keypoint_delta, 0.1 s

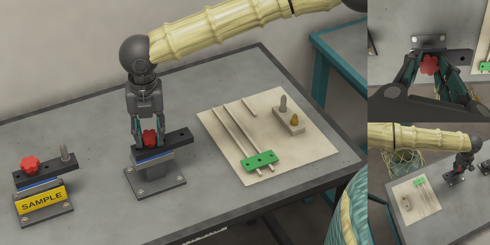R -136 993 1046, 0 100 0, 100 0 6, 37. Camera 1996, -4 68 74, 100 5 0

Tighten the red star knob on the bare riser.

R500498500512500523488500478
